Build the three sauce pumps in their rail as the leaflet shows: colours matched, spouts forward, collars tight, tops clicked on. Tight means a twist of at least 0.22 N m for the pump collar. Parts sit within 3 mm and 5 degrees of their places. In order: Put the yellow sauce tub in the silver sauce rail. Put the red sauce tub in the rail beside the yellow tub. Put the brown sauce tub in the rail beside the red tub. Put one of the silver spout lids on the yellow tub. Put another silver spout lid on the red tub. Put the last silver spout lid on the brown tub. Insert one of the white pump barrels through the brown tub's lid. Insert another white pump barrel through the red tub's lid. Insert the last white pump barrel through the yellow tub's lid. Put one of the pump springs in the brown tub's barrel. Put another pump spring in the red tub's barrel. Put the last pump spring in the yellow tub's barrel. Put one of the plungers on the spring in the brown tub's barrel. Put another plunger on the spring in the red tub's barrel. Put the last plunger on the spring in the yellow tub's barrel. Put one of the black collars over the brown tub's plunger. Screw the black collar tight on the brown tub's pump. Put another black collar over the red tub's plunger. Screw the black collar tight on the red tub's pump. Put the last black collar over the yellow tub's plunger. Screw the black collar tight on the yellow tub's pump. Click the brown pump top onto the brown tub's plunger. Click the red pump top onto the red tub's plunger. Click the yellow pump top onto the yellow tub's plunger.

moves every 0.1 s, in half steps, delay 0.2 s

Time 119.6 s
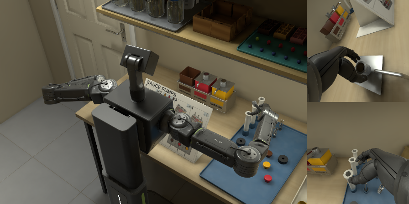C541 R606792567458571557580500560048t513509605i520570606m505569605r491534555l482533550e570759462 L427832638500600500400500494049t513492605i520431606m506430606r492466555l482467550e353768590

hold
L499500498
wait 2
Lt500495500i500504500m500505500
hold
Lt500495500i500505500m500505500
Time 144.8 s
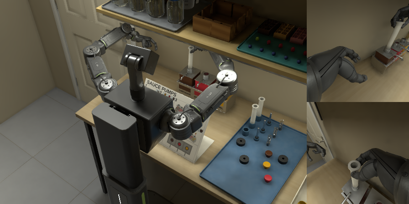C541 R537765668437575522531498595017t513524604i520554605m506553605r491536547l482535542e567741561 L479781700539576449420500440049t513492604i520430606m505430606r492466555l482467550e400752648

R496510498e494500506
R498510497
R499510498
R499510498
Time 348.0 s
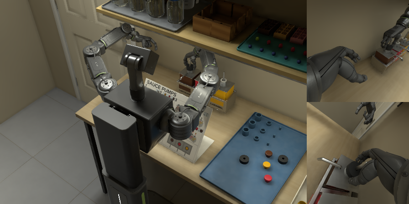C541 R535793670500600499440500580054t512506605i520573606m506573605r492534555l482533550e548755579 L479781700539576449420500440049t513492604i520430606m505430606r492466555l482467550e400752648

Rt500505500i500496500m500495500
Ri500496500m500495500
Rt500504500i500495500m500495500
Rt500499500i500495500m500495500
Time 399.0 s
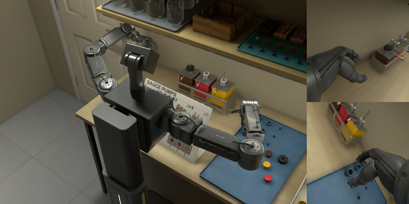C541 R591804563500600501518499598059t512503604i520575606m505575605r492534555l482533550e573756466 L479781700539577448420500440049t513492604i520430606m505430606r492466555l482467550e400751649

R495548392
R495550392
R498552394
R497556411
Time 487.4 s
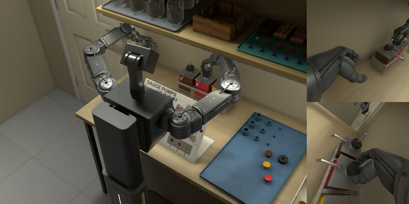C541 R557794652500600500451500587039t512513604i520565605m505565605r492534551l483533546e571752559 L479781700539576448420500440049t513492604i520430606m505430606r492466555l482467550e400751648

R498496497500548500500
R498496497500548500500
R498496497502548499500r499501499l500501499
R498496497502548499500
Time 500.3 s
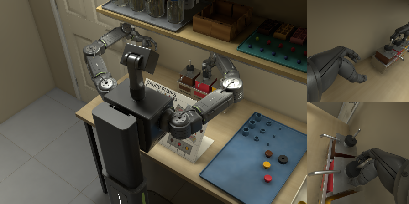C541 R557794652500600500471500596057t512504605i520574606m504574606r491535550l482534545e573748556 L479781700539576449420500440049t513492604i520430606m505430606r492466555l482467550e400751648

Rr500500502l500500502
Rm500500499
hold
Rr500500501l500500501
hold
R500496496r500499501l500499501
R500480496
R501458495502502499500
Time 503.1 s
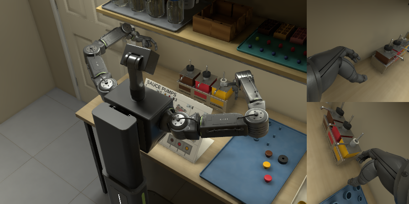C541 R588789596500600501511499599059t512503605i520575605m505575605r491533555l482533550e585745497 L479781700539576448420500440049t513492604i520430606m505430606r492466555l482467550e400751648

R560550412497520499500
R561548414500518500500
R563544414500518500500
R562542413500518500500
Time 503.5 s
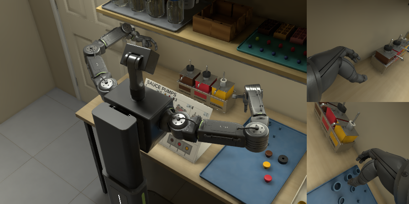C541 R599798581500600500522500598059t512503605i520575605m505575605r491533555l482533550e582751484 L479781700539577449420500440049t513492604i520430606m505430606r492466555l482467550e400751649

R563540410499518498500
R563538405499518498500
R563534403499518498500
R563532403500518500500
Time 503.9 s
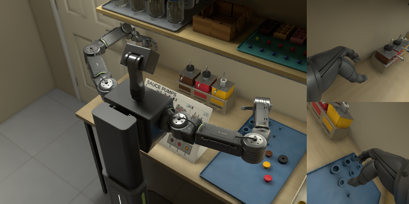C541 R610805566500600501532499595059t512503605i520575605m505575605r491533555l482533550e577755474 L479781700539577449420500440049t513492604i520430606m505430606r492466555l482467550e400751649

R563532403500518500500
R563532403498516501500
R564530404499516498500
R562530408499516498500e483512482
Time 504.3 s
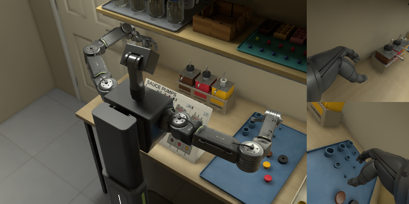C541 R621811550500600501542499591059t512503605i520575605m505575605r491533555l482533550e572757466 L479781700539577449420500440049t513492604i520430606m505430606r492466555l482467550e400751649

R559530410499516498500
R554534415500516500500
R540548435
R527558459499508498500
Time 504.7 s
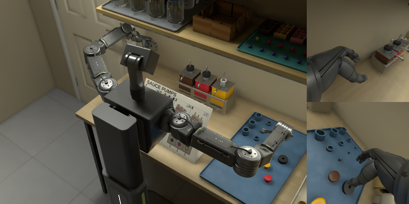C541 R632817535500600501550499587059t512503605i520575605m505575605r491533555l482533550e569759462 L479781700539577449420500440049t513492604i520430606m505430606r492466555l482467550e400751649

R513558479
R506548490499502498500
R500530496
R499514498
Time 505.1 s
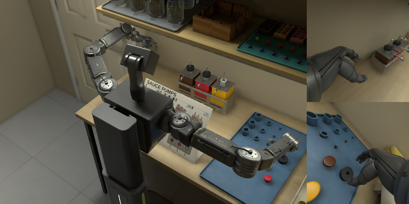C541 R638825526500600501554499584059t512503605i520575605m505575605r491533555l482533550e570760462 L479781700539577449420500440049t513492604i520430606m505430606r492466555l482467550e400751649

hold
hold
hold
hold
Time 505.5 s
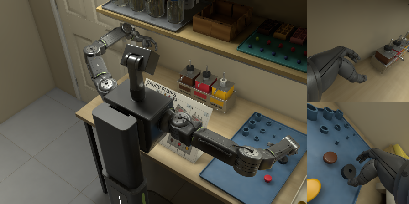C541 R638830525500600500555499584059t512503605i520575605m505575605r491533555l482533550e571760464 L479781700539577449420500440049t513492604i520430606m505430606r492466555l482467550e400751649

hold
R497498502
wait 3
R497498499
hold
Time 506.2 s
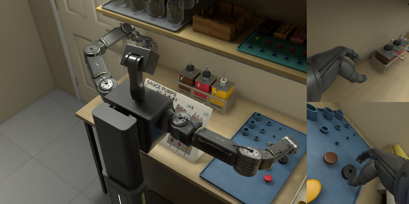C541 R638830526500600500554499584059t512503605i520575605m505575605r491533555l482533550e571760464 L479781700539577449420500440049t513492604i520430606m505430606r492466555l482467550e400751649

hold
R496506498
R494516497
R494526497
R495530499
R496528498
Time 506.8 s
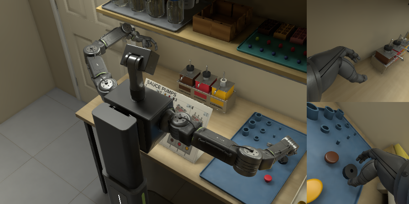C541 R637831526500600500555500584059t512503605i520575605m505575605r491533555l482533550e571760464 L479781700539577449420500440049t513492604i520430606m505430606r492466555l482467550e400751649

R499524498
hold
R500506500
hold
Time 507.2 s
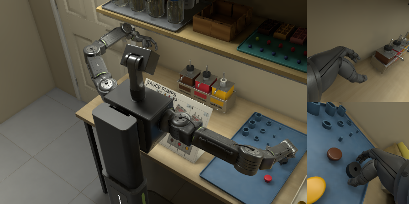C541 R637836526500600501554499584059t512503605i520575605m505575605r491533555l482533550e572760465 L479781700539577449420500440049t513492604i520430606m505430606r492466555l482467550e400751649

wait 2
Rt500504500i500496500m500495500
hold
Rt500504500i500496500m500495500
Rt500504500i500495500m500495500
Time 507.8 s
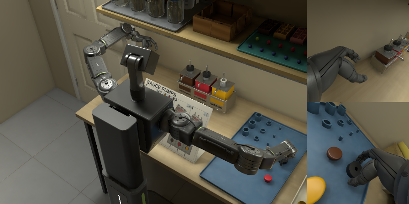C541 R637836526500600500555499584058t512504605i520574605m505574605r491533555l482533550e572760466 L479781700539577449420500440049t513492604i520430606m505430606r492466555l482467550e400751649

Rt500504500i500495500m500495500
Rt500504500i500495500m500495500
Rt500504500i500495500m500495500
Rt500504500i500495500m500495500
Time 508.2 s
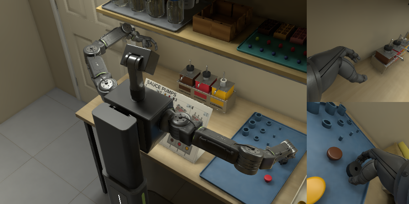C541 R637836526500600500555499584046t512509605i520568605m505567605r491533555l482533550e572760466 L479781700539577449420500440049t513492604i520430606m505430606r492466555l482467550e400751649

Rt500499500i500495500m500501500
Rt501505500i500498500m500499500
Rt501512499i500496499m500496499r500500498l501501498
Rt501518497i499494498m500493498
Rr500500497
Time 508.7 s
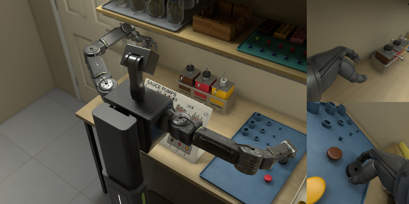C541 R637836526500600500555499584042t512509605i520563606m505565605r491533555l482533550e572760466 L479781700539577449420500440049t513492604i520430606m505430606r492466555l482467550e400751649

Rt501516497i499491498m500492498l500500498
R497496499i499490499r500500498
R497480499r500500498l500500498
R494458501i499491499m500492498r500500498l500500498
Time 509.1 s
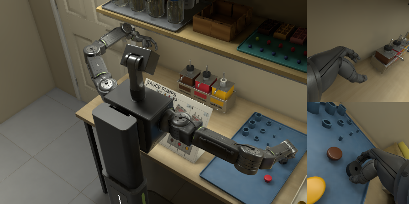C541 R637836526500600500555499584039t512512604i520564605m505564605r491534553l482533548e572760466 L479781700539577449420500440049t513492604i520430606m505430606r492466555l482467550e400751649

R487432514500496500500
R478416529498492501500r500500498l500501498
R468418551498488501500
R460428570500486500500
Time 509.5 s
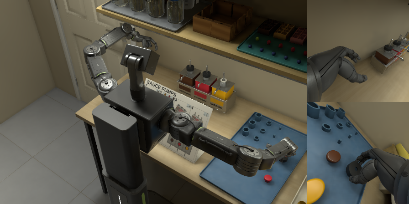C541 R636831526500600500554499584039t512512604i520564605m505563605r491533550l482533545e571760463 L479781700539577449420500440049t513492604i520430606m505430606r492466555l482467550e400751649

R454438585500482500500r500501499l500501499
R451442591500482500500
R450446592501480502500
R450446592501482502500
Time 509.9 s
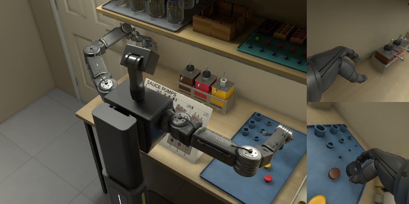C541 R630818537500600500547500588039t512512604i520564605m505563605r492534549l482535544e570759463 L479781700539577449420500440049t513492604i520430606m505430606r492466555l482467550e400751649

R447448591501482502500r500501499
R447448591500482500500
R447448591500480500500e529480550
R447446591502480499500e530474555 Le504494500
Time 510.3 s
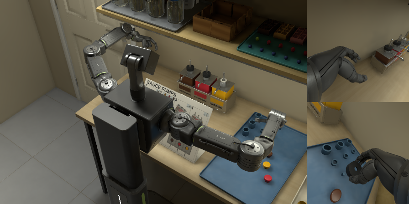C541 R622809553500600500538500593039t512512604i520564605m505563605r492535548l482535543e574757469 L479781700539577449420500440049t513492604i520430606m505430606r492466555l482467550e400751649

R446446590502482499500e529472557
R446446590500482500500e526472561
R448448589501482502500
R448450589501482502500
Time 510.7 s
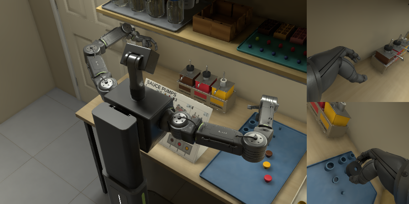C541 R613801568500600500527500596039t512512604i520564605m505563605r492535548l482535543e579754477 L479781700539577449420500440049t513492604i520430606m505430606r492466555l482467550e400750649

R449452590500482500500
R448452593502482499500
R448454593502482499500
R447454591503482501500
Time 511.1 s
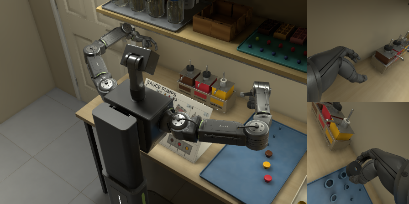C541 R605792584500600499517501599039t512512604i520564605m505563605r492535548l482535543e584749489 L479781700539577449420500440049t513492604i520430606m505430606r492466555l482467550e400751648

R445454592501482502500
R448452593500482500500e503466593
R448452593500482500500e498466596
R449452595502482499500e493468599
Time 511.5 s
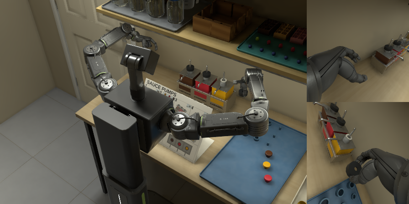C541 R596785600500600500506500600039t512512604i520564605m505563605r492535548l482535543e586745503 L479781700539577449420500440049t513492604i520430606m505430606r492466555l482467550e400751648

R447456596503480501500e487476600
R449462595502480499500
R450476589502478499500
R454488580502478499500
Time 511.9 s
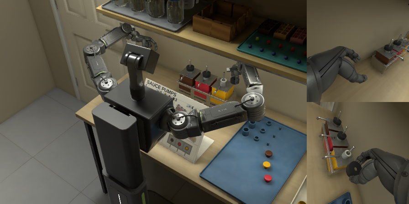C541 R588777616500600499495501600039t512512604i520564605m505563605r492535548l482535543e585739519 L479781700539577449420500440049t513492604i520430606m505430606r492466555l482467550e400750648

R463498563502482499500
R473500546502486499500
R485500525
hold
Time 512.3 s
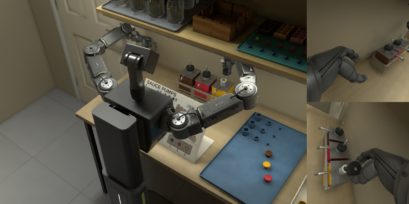C541 R580774631500600499483501599039t512512604i520564605m505563605r492535548l482535543e582738534 L479781700539577449420500440049t513492604i520430606m505430606r492466555l482467550e400751648

R498498501
hold
hold
hold
hold
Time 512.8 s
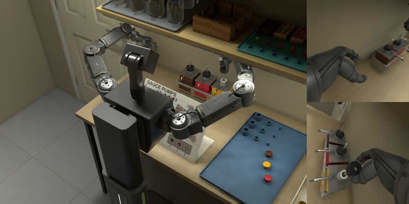C541 R578774635500600500480500598039t512512604i520564605m505563605r492535548l482535543e580739538 L479781700539577449420500440049t513492604i520430606m505430606r492466555l482467550e400751648

R501498495
R502498492
hold
R501500495
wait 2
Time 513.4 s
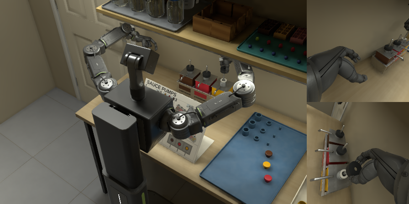C541 R578774634500600500480500598039t512512604i520564605m505563605r492535548l482535543e581739538 L479781700539576449420500440049t513492604i520430606m505430606r492466555l482467550e400751648

R499500498
R499504498501500502500
R499506498
R499510498503500501500
R499512498
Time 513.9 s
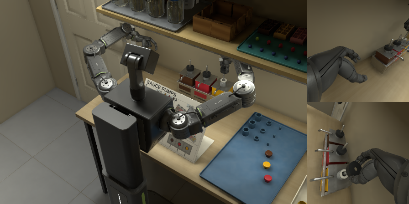C541 R578775634500600500480500598039t512512604i520564605m505563605r492535548l482535543e581739538 L479781700539576449420500440049t513492604i520430606m505430606r492466555l482467550e400751648

R500514500503500501500
R500514500
R502514499
R501512497
